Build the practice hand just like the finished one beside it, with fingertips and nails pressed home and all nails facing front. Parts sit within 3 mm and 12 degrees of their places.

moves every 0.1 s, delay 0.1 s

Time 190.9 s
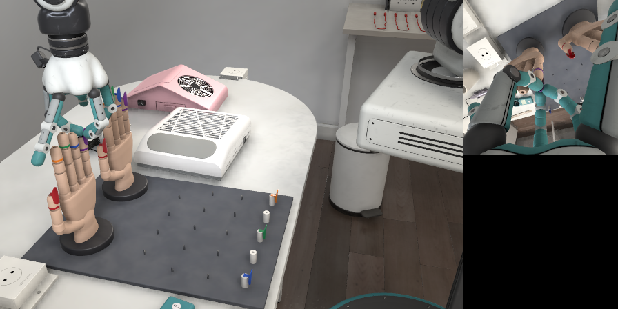C530 R435597436500600500600500495003t500492633i613463629m507507634r493508634l387463629e530497446

R501498500500504500500t500501499m497499497r502499498
R501497499500509500500t500502497i499500501m497497495r502498497l502501502
R501496499500511500500t500503495i495501504m497497494r503498495l505502505
R501495499500510500500t500502497i494502505m497497496r502499497l506502506
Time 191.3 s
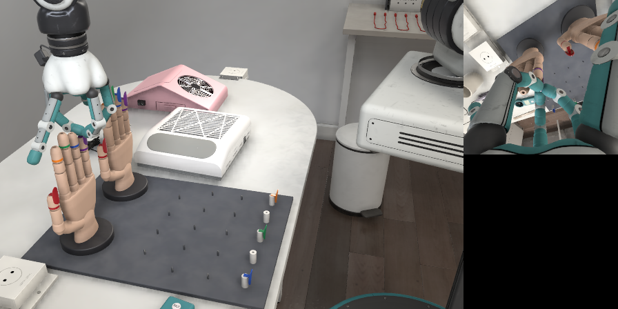C530 R435596436501600500599499486000t500493633i612464630m505506634r494506633l388464630e530497446

Ri495502505m498498498r502499498l506502505
R502499501500502501500i494502505
R502501501i494502505
R501503501500500500500i496501503l499499499
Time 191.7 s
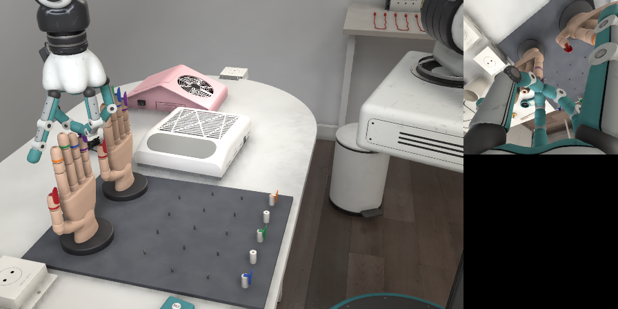C530 R435596435500600500598500479000t500493632i605466636m506506633r494506632l397467638e530496446

R501504500
R501503500
R502502500
R502503500t500503499i499500500m498498499l498500499
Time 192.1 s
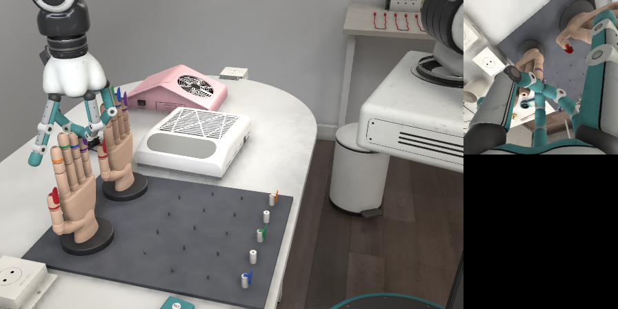C530 R435597435500600500598500479000t500493632i602467638m506506633r494506632l398466638e529497446

Ri498501501r503498498l499500499
R502502500t500502499m499498499r502498498
Rt500501499i501500500m499499499r501499499l501500500
R502501500t500499500i502499499m500500499r499500500
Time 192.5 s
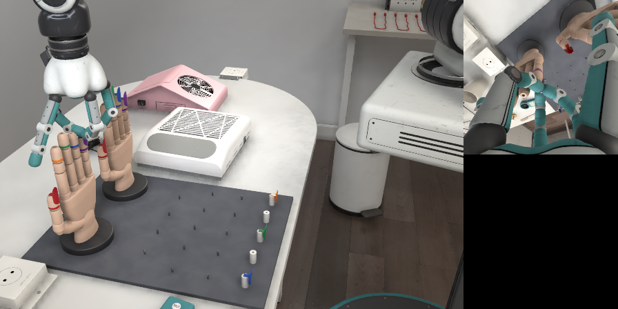C530 R435598436500600500598500479000t500493632i600467639m506506633r494506632l397467638e529497446

Rt500499500m500501500r499501500
Rt500498500m501501500l499500500
Rm501501500r499502500
Rt500496500m502503500r498503500
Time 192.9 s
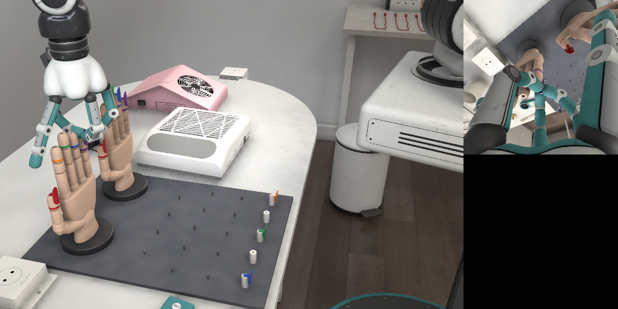C530 R435598435500600500598500479002t500492631i602467638m507507633r493507632l397466637e529497446

Rt500491501i503499497m504506500r497506500l498499498
Rt500487501i507498494m504507500r496507500l494498495
Rt500488501i508498493l496498496
Rt500493501i507498494l496499497
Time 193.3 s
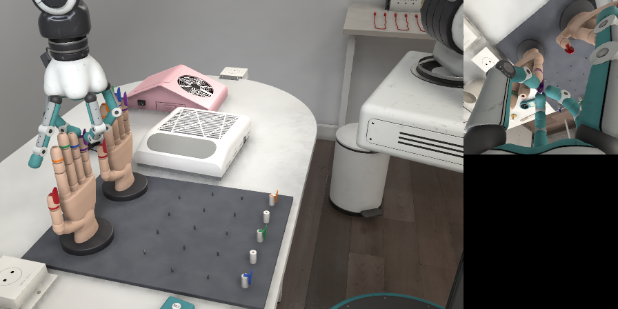C530 R435598435500600500598500479018t500482632i606465635m510513633r490513632l395466636e529497446

Rt500499501i505499496l495498495
Rt500503500l494498495
Ri502499499
hold
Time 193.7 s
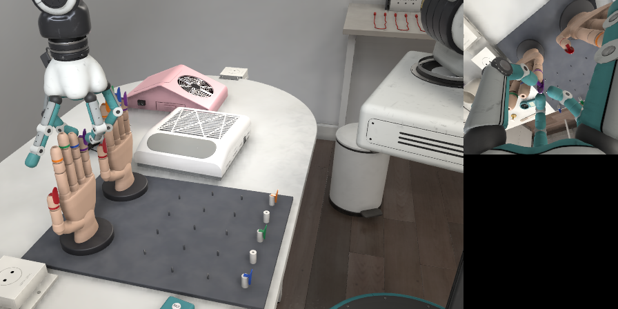C530 R435598435500600500598500479023t500479632i612464629m511515633r488515632l390464632e529497446

Rt500501500l497499497
hold
Ri502500498
hold
R501497501i502499498
R501489501i503499497
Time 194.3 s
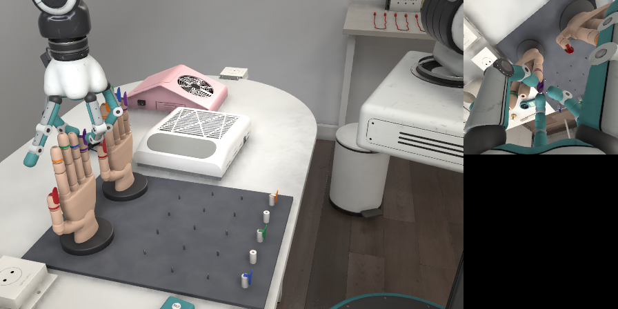C530 R435598435500600500598500479022t500481632i611464631m511515633r488515632l389464631e529497446

R502480500i502499498
R505469500
R510464501
R519469504
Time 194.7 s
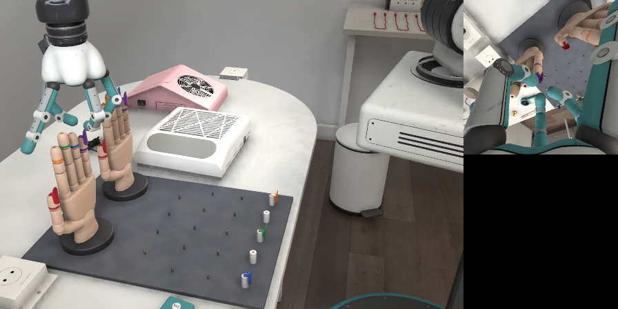C530 R436590435500600500598500479022t500481632i613463630m511515633r488515632l389464631e532494446

R530479506
R541492509500501500500
R548503511
R552511512
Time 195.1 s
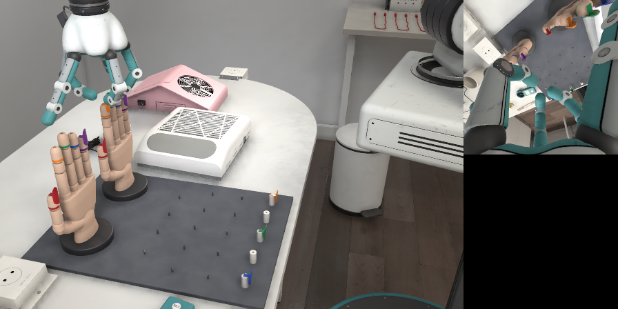C530 R448581438500600500598500478022t500481632i613463629m511515633r488515632l389464631e543482447

R552517511500501499500
R550522510
R548525510500501500500
R547527510500501500500
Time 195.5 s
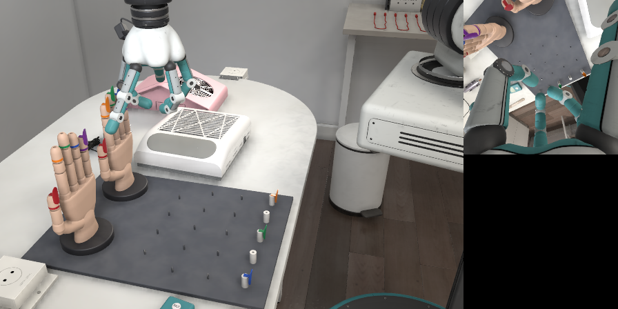C530 R470589442500600500597500477022t500481632i613463629m511515633r488515632l389464631e557473450

R546528510
R544529511500501499500
R543529511
R542531509500501500500
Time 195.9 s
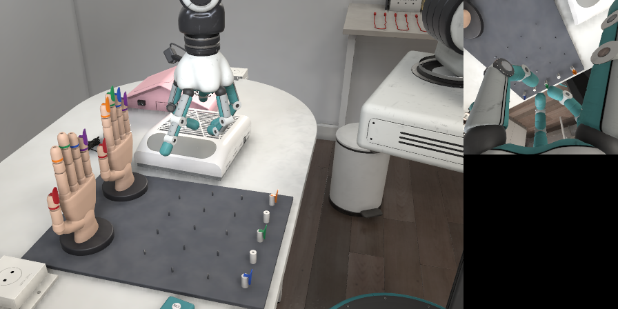C530 R490602446500600500597500476022t500481632i613463629m511515633r488515632l389464631e564469451

R543533507
R543535507500501500500
R541537509
R537538508
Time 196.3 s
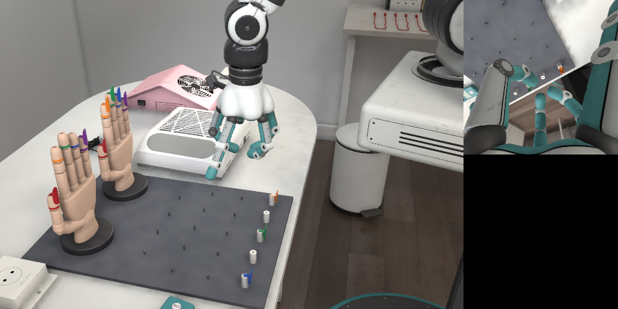C530 R508617449500600500597500474022t500481632i613463629m511515633r488515632l389464631e564469452

R532538506500501500500
R522536505
R512531504
R505523503
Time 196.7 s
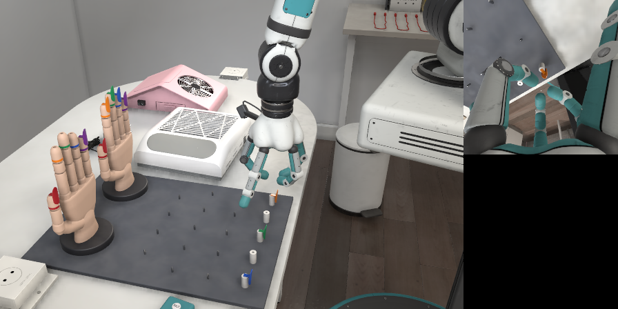C530 R521634452500600500596499473022t500481632i613463629m511515633r488515632l389464631e554475453

R501515501
R500506500
R501501500
hold
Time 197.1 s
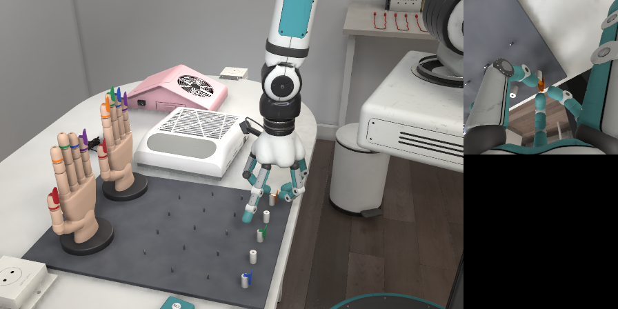C530 R522641452501600500596499473022t500481632i613463629m511515633r488515632l389464631e546480453

hold
R502499501t500503500m498498499r502498500
R502498502t500501500r501499500l499500499
Rt500503498i497501503m497497497r502498498l501501501
Rt500502500i499500500m498498500r501498500l498500498
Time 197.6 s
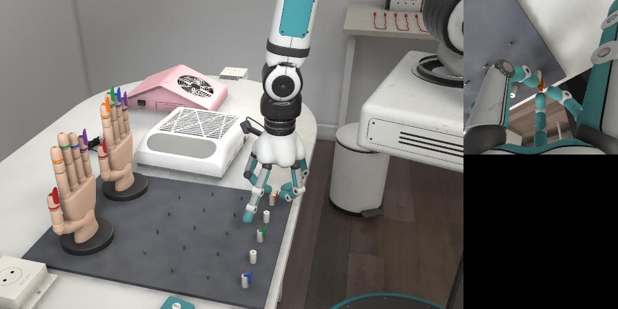C530 R522641453500600500596500473019t500482632i613463629m510514633r489514632l389464631e547479453

Rt500504501m498497501r503497501
Ri502499498m498497501r502497501
Rt500504500i503499497m497496500r503496500
Rt500505500m497496500r503496500
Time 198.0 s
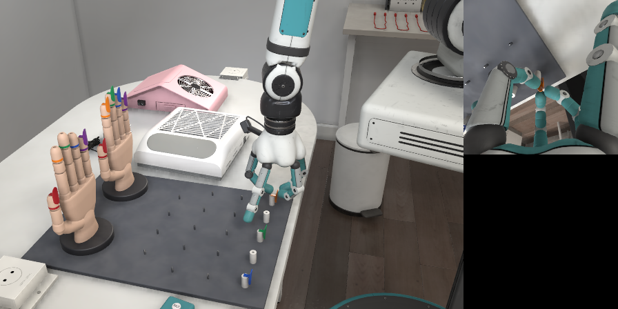C530 R522641453500600500596500473012t500486633i609464633m508511633r492512633l390465632e547479453

Rt500505500m497496500r503496500
Rt500505500m496495500r504496499
Rt500505500m496495502r504495501
Rt500501500m498499499r502499499
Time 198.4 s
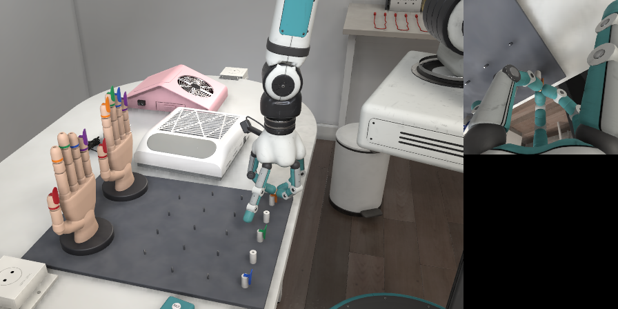C530 R522641453500600500596500473002t500492633i610464632m506506634r493508634l390465632e547479453

R501499500t500501498i502500498m497498496r503498496l498499498
Rt500503496i498501502m497498494r503497494l502500502
Ri496502504m497498496r503497496l505501504
Rt500504498i495502504m496497497r504496497l506502505
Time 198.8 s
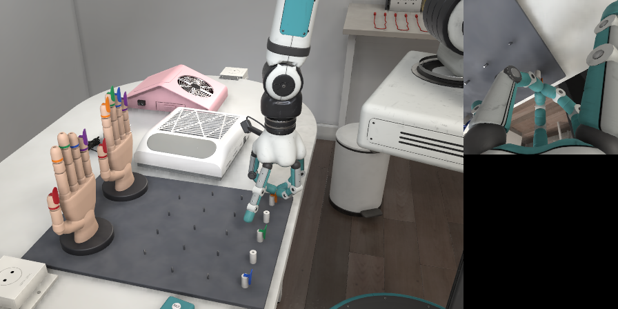C530 R522641453500600500596500473000t500493632i608465633m505505633r494507633l391465633e547479453

R501498500i495501504l505502504
R501493501i496501503l505502503
R501486501i496501503l503501502
R498477499i498501501l504501503
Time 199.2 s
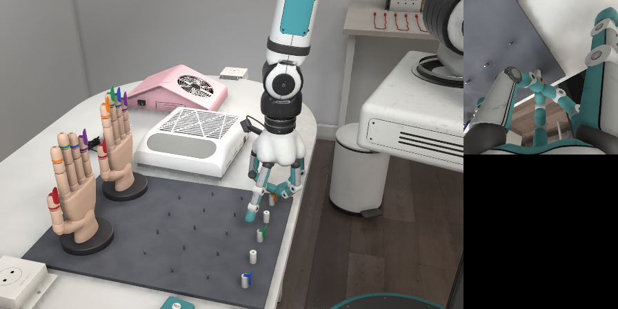C530 R522640453500600500596500473000t500493633i603466638m505505633r494506634l398467638e548478453

R494470497l506502504
R484465493i499500501l504501502
R474462490500499500500i496501502l499500499
R466461488l501500500
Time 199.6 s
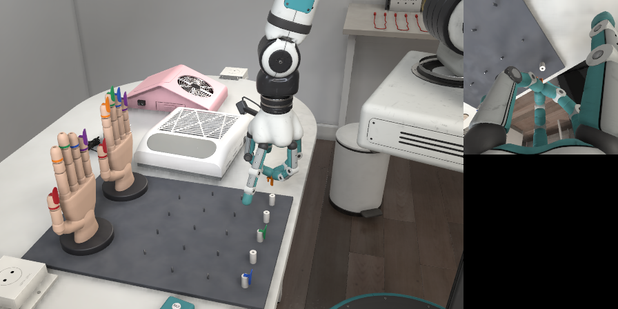C530 R519628451500600500596500473000t500493633i601467639m506505633r494506634l404469642e559472452

R462463487i498501501l503501501
R460466485500499500500i497501502l504501502
R459469484t500503498i496501502l504501502
R459471484t500502498i498501501m496498497r504498497l501500500
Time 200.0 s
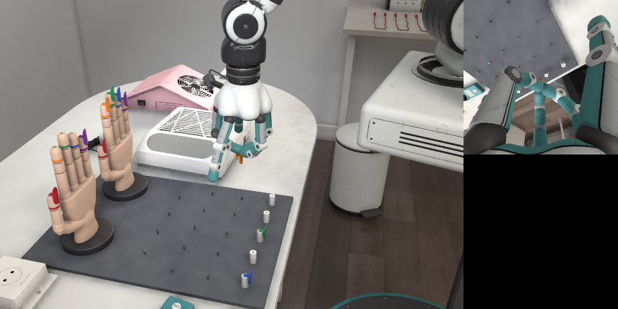C530 R502612445500600500597500475000t500493633i597469641m506505633r494506634l406469642e565469450

R460473484i501500499l498499499
R459475484500499500500i503499498l496499498
R457476483i503499498m497498498r503497497l496499498
R455476483
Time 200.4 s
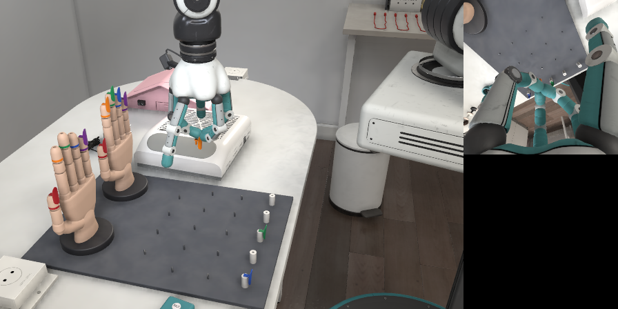C530 R483600438500600500597500476000t500493632i595469642m505505633r494506634l405469642e561471448

R455476484500499500500
R455478484501499500500
R454479483
R453480483501499500500
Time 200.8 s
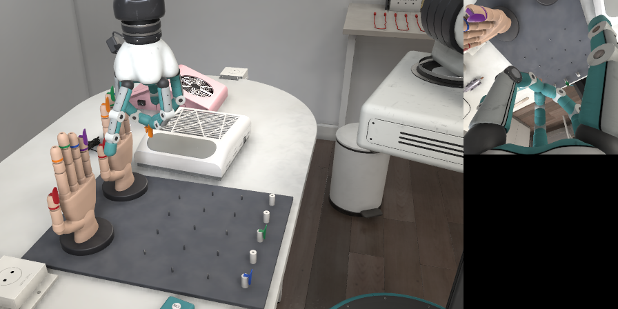C530 R463590431501600501597499477000t500493632i597469641m506504633r494506634l403468641e550477445

R454482483502499500500
R455487482t500503498i499500500m496498497
R458491482501500501500i498500501l502501501
R466498485i497501502l503501502
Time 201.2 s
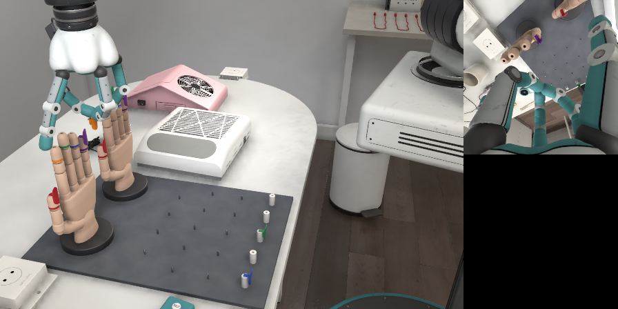C530 R442583424502600504597499478000t500493632i597469641m506504633r494506634l403468641e537490441

R476505489i496501502l504501502
R488509494i496501502l504501502
R496510498i498501501
Rt500502498i501500500l500501500
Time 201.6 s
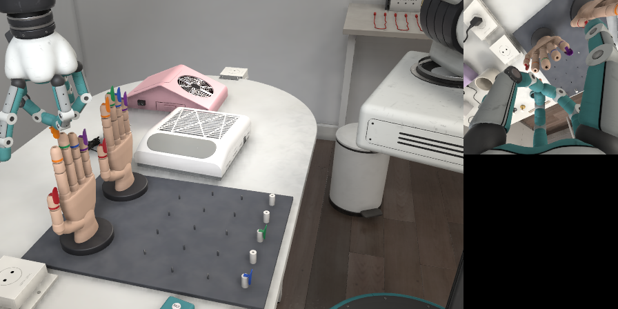C530 R430585419502600504597499477000t500493632i593470643m506504633r494506634l407470643e527502438

R502501501i503499499l497499499
Ri504499498l496499498
Rm497498498l496499498
R501499501500499500500l498499498
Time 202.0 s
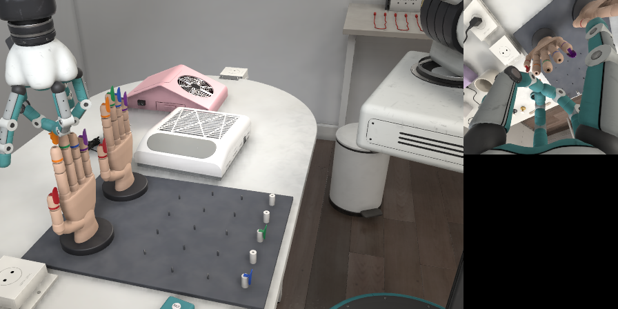C530 R430586419501600504597500478000t500493632i595469642m505504633r494506633l405469642e527502437

R501500501502495499500i502499499l498499499
R502501501503490499500
R502501501504489499500
R502500501503490499500
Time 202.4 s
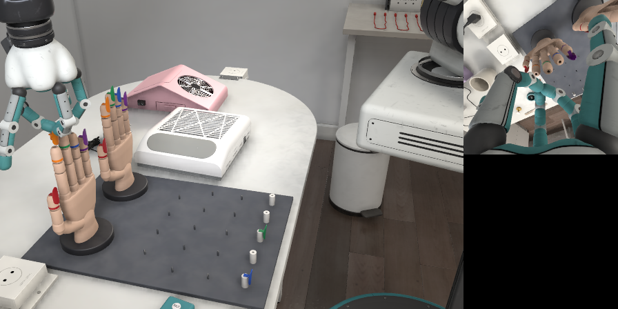C530 R430587419502600507599499485000t500493632i598468641m505504633r494506633l402468641e527503437

R502500501502493499500
hold
Ri499500500
hold
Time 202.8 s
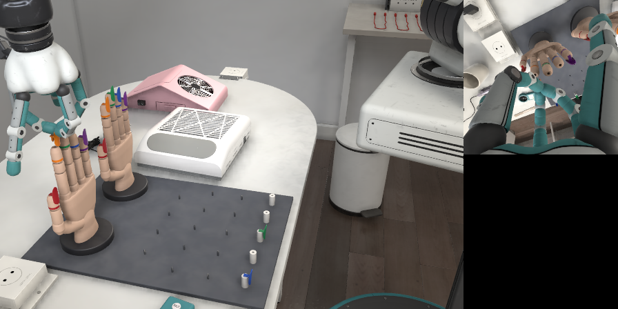C530 R430587419503599510600498495000t500493632i598468641m505504633r494506633l402468641e526504436

hold
R502501500l501500500
R502504500i499501501
R502506501l501500501
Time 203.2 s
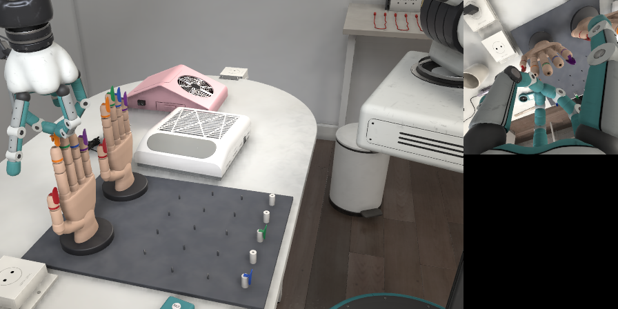C530 R430588419503599510600498495000t500493632i597468641m505504633r494506633l402468641e526504436

R502506501l501501501
R502505501i499500501l502501501
R502504500i499500501m496498497l501500500
R502502500t500503498i498500501l501500500
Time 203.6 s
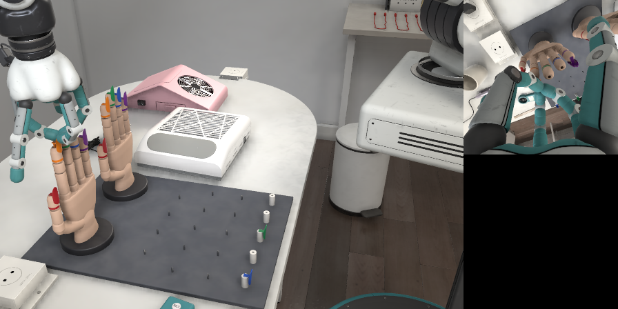C530 R430591419503599510600498495000t500493632i596469642m505504633r494506633l404469642e526505436

Rl501500501
Rl502501501
Ri499501500
hold
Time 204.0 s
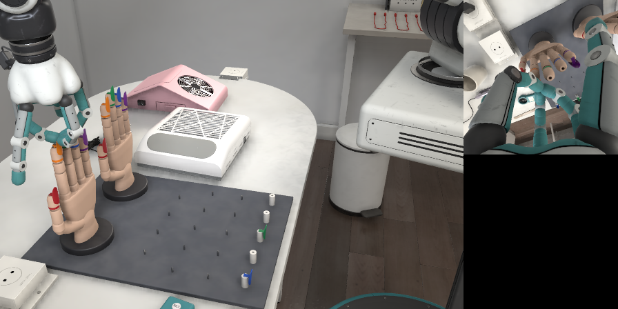C530 R430592419503599510600498495000t500493632i594469643m505504633r494506633l406469643e526505436

Ri499501501l501500500
R501499500i499500501l501500501
R501500500499501500500i498500501l501500501
R501501500
